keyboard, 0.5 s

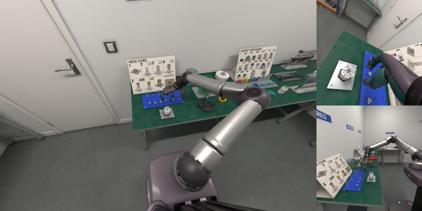R 66 623 548, -3 100 -2, -99 -2 10, 32, tips 15 24 125, 24 71 126, 7 71 126, -10 40 66, -21 39 59. Base. Head -9 52. Camera 1518, 0 79 62, 100 0 0

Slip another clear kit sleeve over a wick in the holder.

> a13 w30 e19 l1
